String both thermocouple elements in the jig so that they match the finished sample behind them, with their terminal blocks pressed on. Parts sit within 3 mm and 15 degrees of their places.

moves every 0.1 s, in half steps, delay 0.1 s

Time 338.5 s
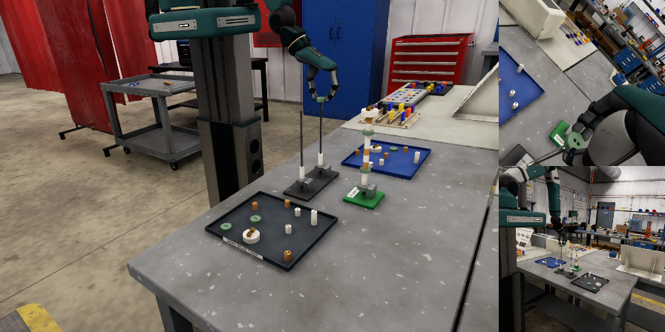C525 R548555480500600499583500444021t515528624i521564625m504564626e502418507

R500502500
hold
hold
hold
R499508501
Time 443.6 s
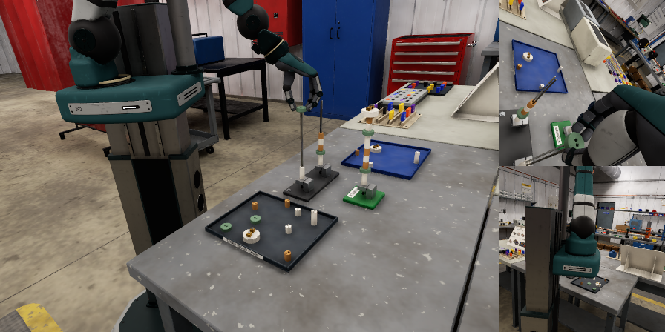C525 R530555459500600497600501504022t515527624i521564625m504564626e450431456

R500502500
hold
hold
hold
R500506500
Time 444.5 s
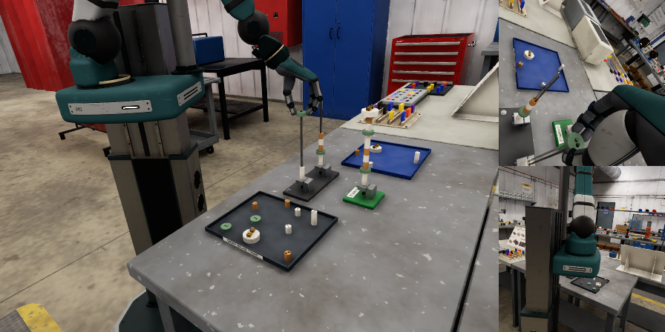C525 R530559459500600497600501504022t515527624i521564625m504564626e453433456

Rt500507499
hold
hold
Rt500503499i500498499m500499499
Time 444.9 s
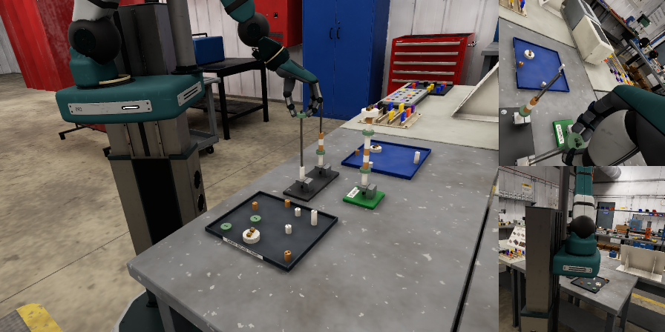C525 R530559459500600497600500504022t515527625i521564625m504564626e453433456

Rt500499500i500499500m500499500
Rt500498500i500502500m500502500
Rt500496500i500505500m500504500
Rt500492500i500511500m500511500
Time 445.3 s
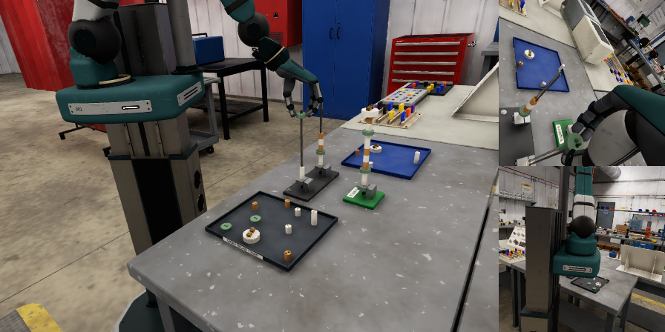C525 R530559459500600497600500504026t515524625i521566625m504566625e453433456

Rt500494500i500508500m500509500
Rt500497500
hold
hold
Rt500501500
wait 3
R500490500e500490500
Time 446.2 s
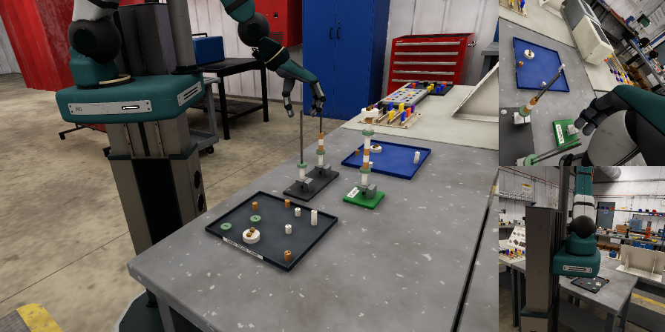C525 R530559459500600497600500504039t515520625i521574625m504575626e453433456

R500474500e500474500
R500458500e497460500
R500452500e497456500
R500456500e500456500
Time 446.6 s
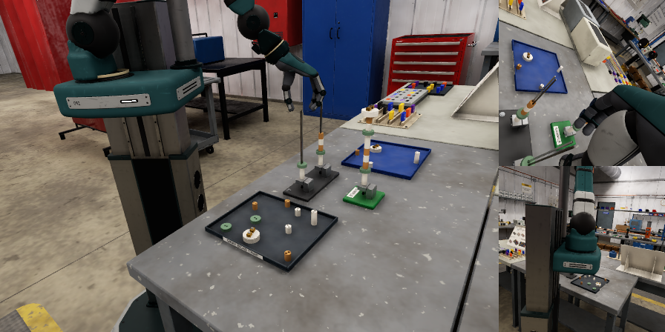C525 R530552459500600497600501504039t515520625i521574625m504575626e452425456

R500466500e506462500
R500482500
hold
hold
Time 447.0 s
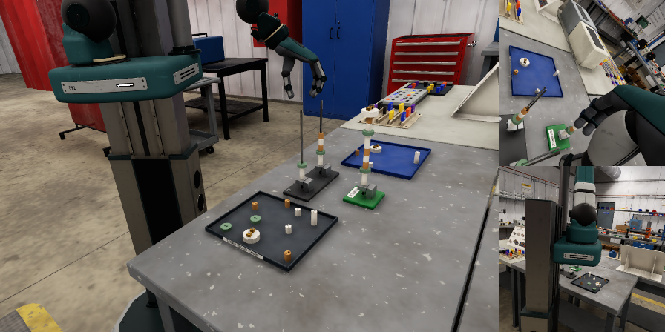C525 R531547459500600497600500504039t515520625i521574625m504575626e453420456

hold
hold
R490502487500502500500m500499500
R478504474500506500500
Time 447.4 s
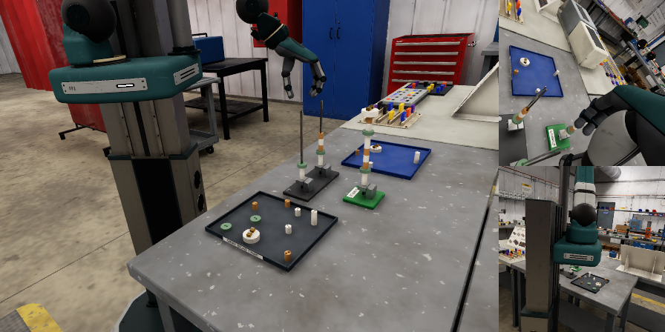C525 R530547458500600497600501503039t515520625i521574625m504574626e453420455

R465506459501510499500
R458508449501514499500t500502500
R451510442500516500500t500501500i500499500m500499500
R448512436501518501500t500502500i499500500
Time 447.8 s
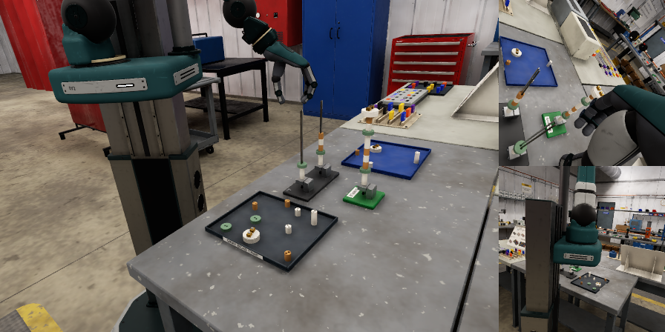C525 R521549448500600497600500494038t515521625i521574625m504573625e450419451

R445514433500520500500t500501500i500498500m500499500
R445516433500520500500t500502500i500499500
R450530440500518500500t500501500i500498500m500499500
R455546452500516500500t500502500i500500501
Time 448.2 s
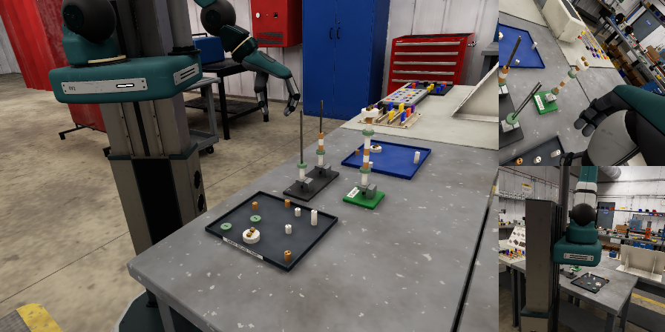C525 R510553435500600498598500479035t515522625i521572625m504572625e449419446

R462564470500510500500t500501500i500499500m500498500
R470574487500506500500t500502500m500499500
R476580498t500501500i500498500m500499500
R477582503500502500500t500502500i500499500
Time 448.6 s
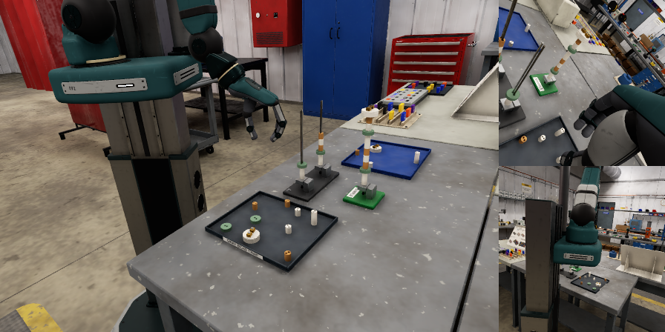C525 R503568432500600499597500474032t515524625i521571625m504571625e462429440

R477580505t500500499i500499500m500499500
R480578508500500500500t500501500i500499500
R482578513i500499500m500499500
R481576518500498500500
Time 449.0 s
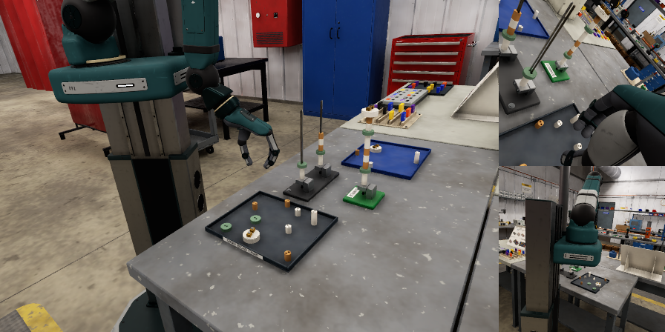C525 R499586434500600499596500474030t515525625i521570626m504570625e476445436

R484568518501498499500i500499500m500499500
R486556517501498499500m500499500
R489540514500498500500
R491526508500498500500
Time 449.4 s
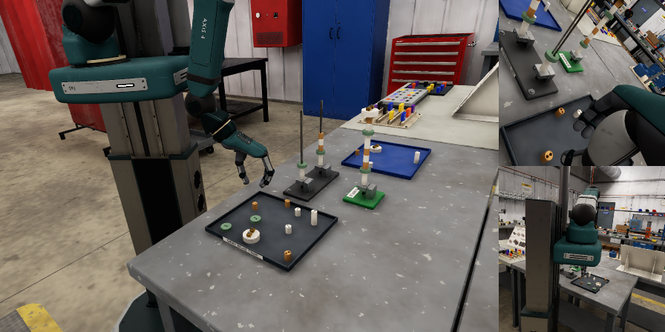C525 R496598437500600500597500475029t516525625i521569626m504569625e484459436

R496514504
hold
hold
hold
R500506500t500501500i500499500m500499500
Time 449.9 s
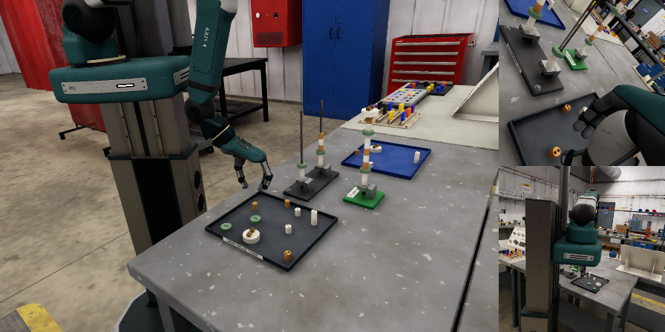C525 R495600438500600500597500476029t516525625i521569626m504569625e485461436

R500512500t500502500
R501518499t500501500m500499500
R501524499t500502500i500499500
R501528499t499501500m500499500
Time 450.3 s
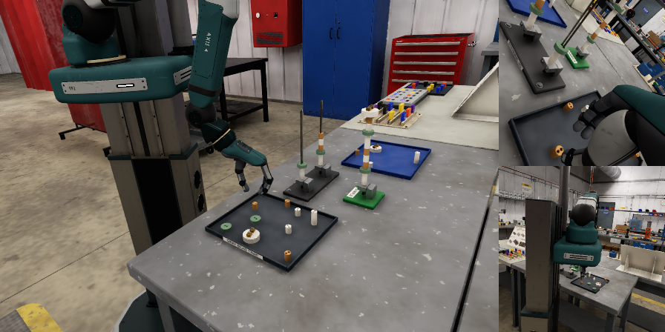C525 R496604437500600500597500476026t516526625i521568625m504568625e486465436

R501530499t499502500
R500530500t500501500i500499500m500498500
R500530500t500502500m500499500
R500526500t500500499i500498500m500499500
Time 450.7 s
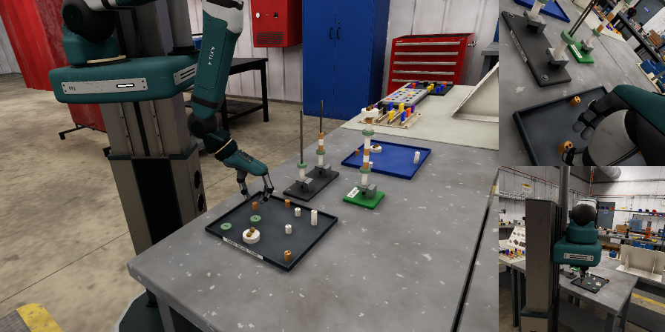C525 R496611437500600500597500476023t515528625i521567625m504566625e488472435

R499520501
R500514500
R500510500
R499506499
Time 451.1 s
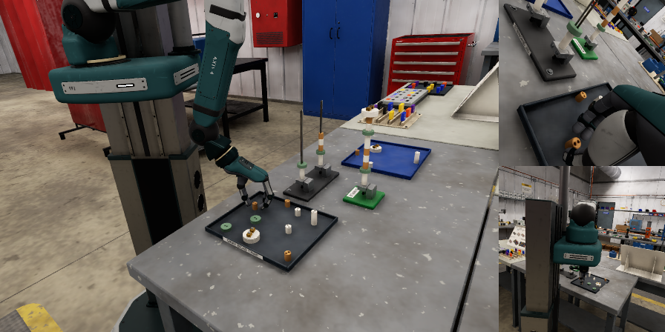C525 R496614437500600500597500476022t515528624i521565625m504566625e489476435

Rt500500501
hold
hold
R499498501
R497498503
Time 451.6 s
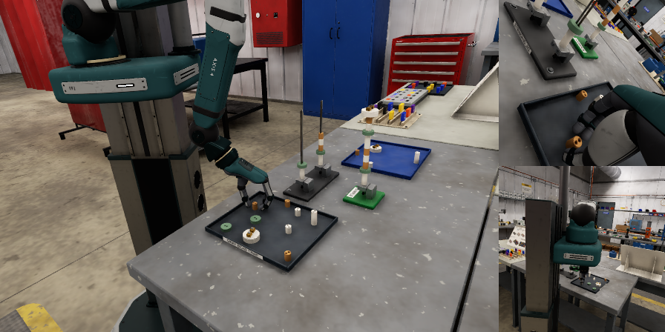C525 R496614437500600500597500476022t515528625i521565625m504566625e489476435

hold
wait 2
Rt500506500i500495500m500495500
hold
Rt500506500i500494500m500495500
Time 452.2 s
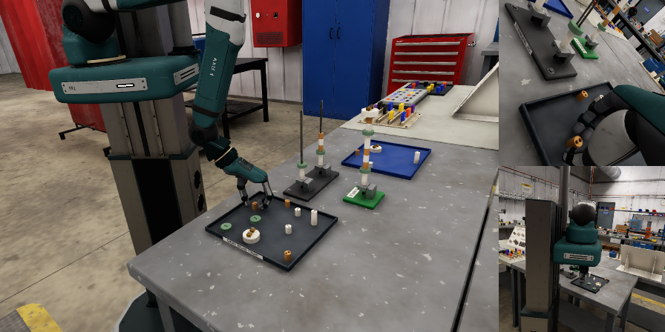C525 R495614438500600500597500476017t515531625i521563626m504563625e489476435

Rt500506500i500494500m500495500
Rt500506500i500494500m500495500
Rt500501500i500499500m500495500
Rt500500499m500494500
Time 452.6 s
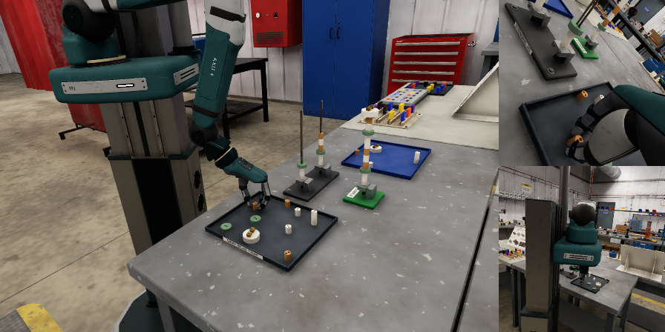C525 R495614438500600500597500476008t515535626i521558626m504558626e489476435

Rt500508497i500495498m500499499
Rt500510497i500493498
hold
Rt501508498
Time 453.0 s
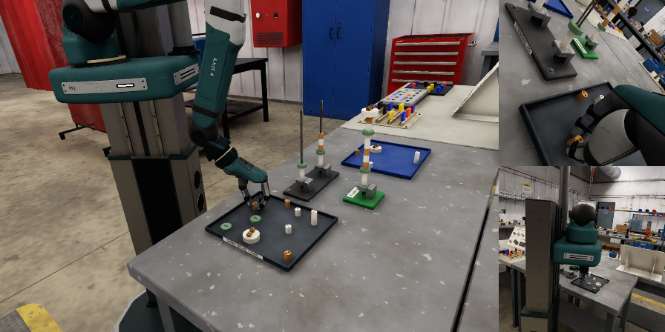C525 R495614438500600500597500476006t514536625i521557626m504557626e489476435

R500492500m500498499
R500478500
R500460500
R503446500
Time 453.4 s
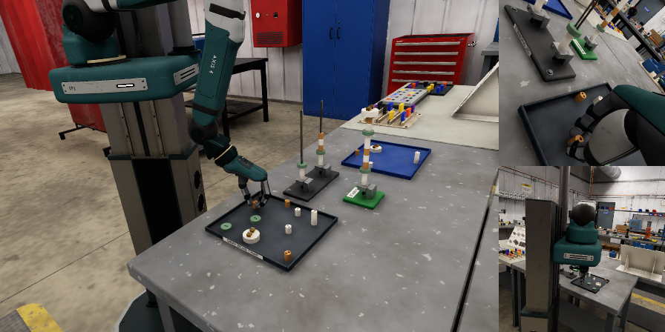C525 R496611438500600500597500476006t514536625i522557626m504557625e488472436

R507434496
R510428490500502500500t502508498m501497499
R514424486
R517424486500502500500
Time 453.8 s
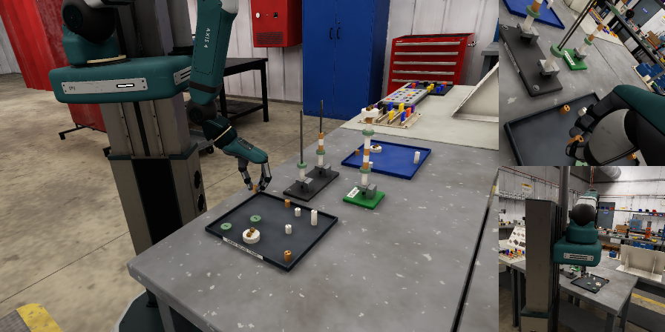C525 R497597436500600500597500475006t515536625i522557626m504557625e482455436

R517424486500504500500
R519426485
R517426486
R517426486500502500500
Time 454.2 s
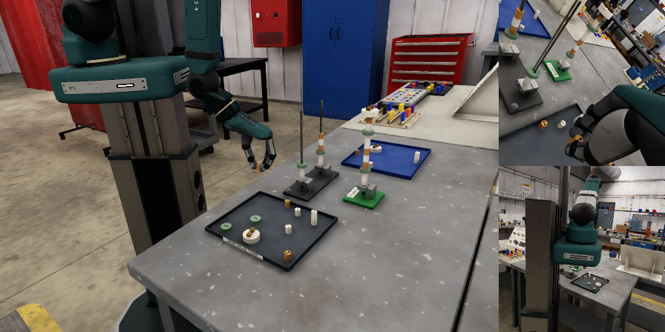C525 R501580433501600500596499473006t515536625i522557626m504557625e470437438

R517428486
R517428486501502501500
R517426486501502501500
R517424486500502500500
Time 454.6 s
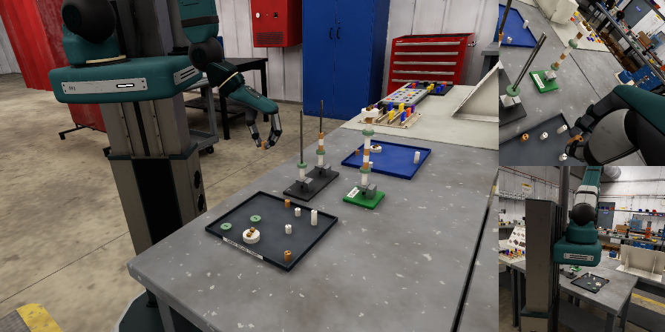C525 R505564430500600500596500471006t515536625i522557626m504557625e456424441

R517430486500502500500
R514440489500502500500
R510452490t501507498m500498499
R507466493
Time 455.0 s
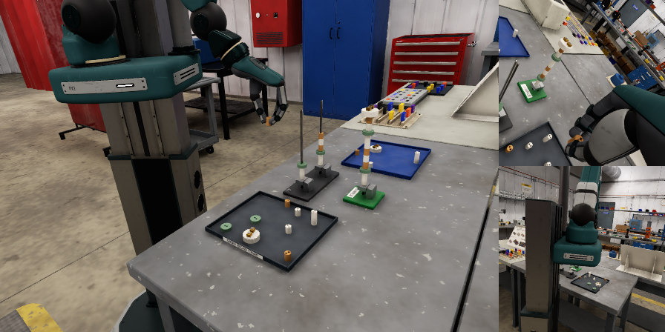C525 R508550428500600500595500470006t515536625i522557626m504557625e444417444

R504482496
hold
R500500500
hold
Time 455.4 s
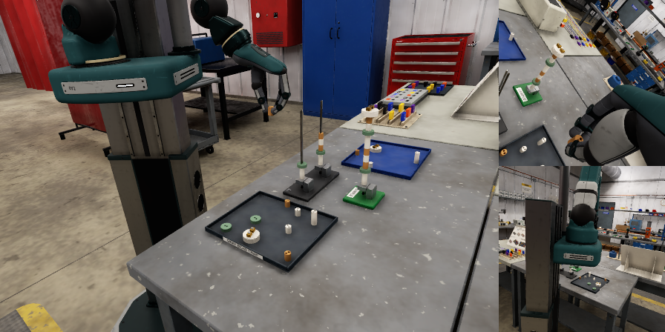C525 R509547427500600500595500470006t515536625i522557626m504557625e442416445

hold
B497500497
B490500490
B479500480
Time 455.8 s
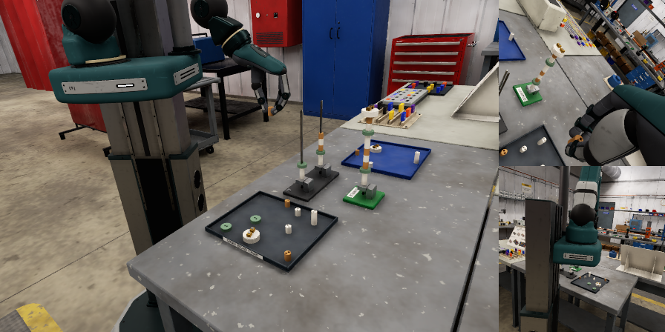C525 R509547427500600500595500469006t515536625i522557626m504557625e442416446

R500498503 B467501470
R500498503500502500500 B457502460
B448502453
B442503448
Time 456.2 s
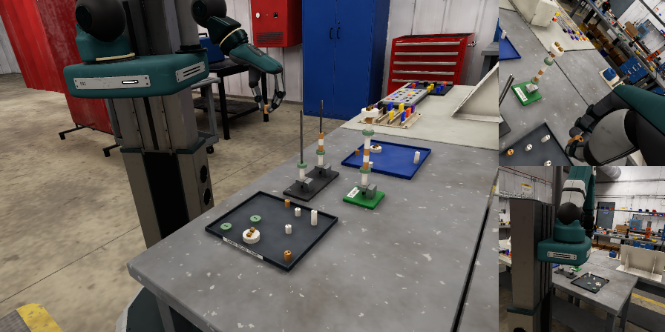C525 R507547434500600500590500457006t515536625i522557626m504557625e443415460

B437503443
B435503441
R500500500 B434504440
B436504440
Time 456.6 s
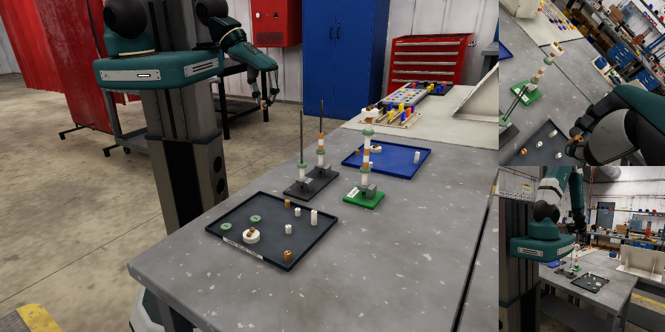C525 R505546444500600500581500442006t515536625i522557626m504557625e446415481

B439503446
B445503452
B453502457
B462502466
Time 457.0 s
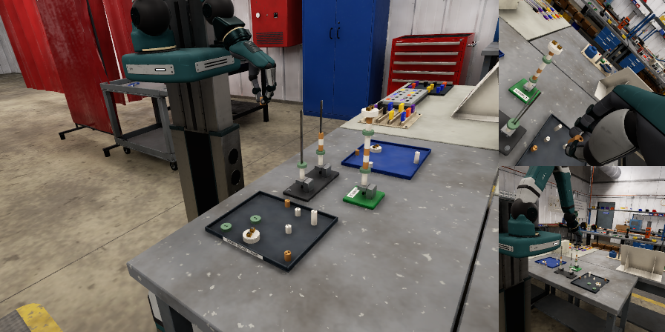C525 R505546454500600500572500430006t515536625i522557626m504557625e453415499

B472501475
R499500499 B483501486
R500500500
B496500499
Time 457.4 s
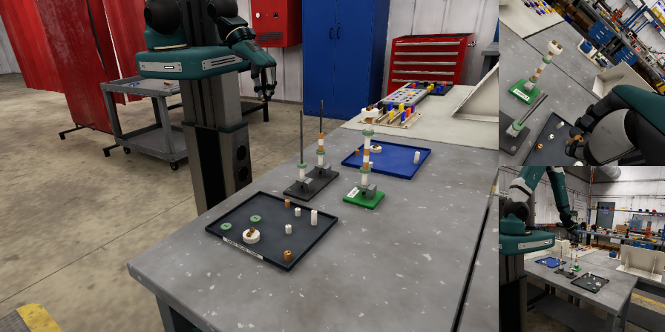C525 R506546457500600500568500427006t515536625i522557626m504557625e456415505

B491500499
B483500499
B477500500
B471500501
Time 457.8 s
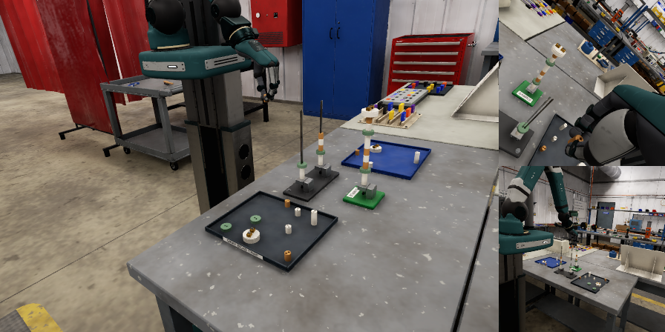C525 R510547462500600500568500427006t515536625i522557626m504557625e460415510

B465500501
B460500501
B455500501
B450500501
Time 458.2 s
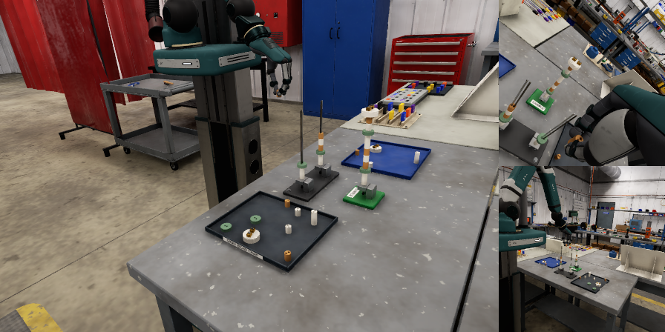C525 R520547475500600500568500427006t515536625i522557626m504557625e470415524

B445500501
B440500501
B437500500
B435500500
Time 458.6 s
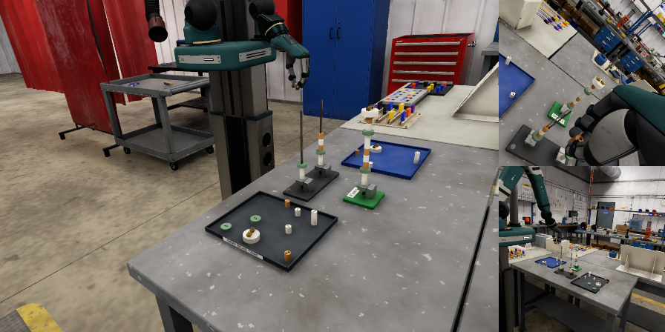C525 R536547496500600500568500427006t515536625i522557626m504557625e486415544

B432500500
B429500500
B427500500
B427500500
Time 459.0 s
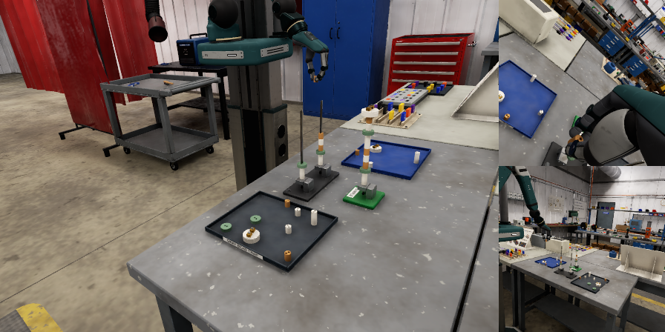C525 R554547520500600500568500427006t515536625i522557626m504557625e504415568

B427500500
B427500500
B427500500
B428500500
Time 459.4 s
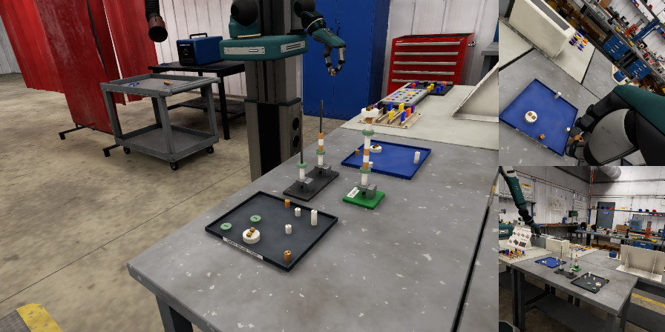C525 R573547545500600500568500427006t515536625i522557626m504557625e524415593

B430500500
B433500500
B435500500
B439500500
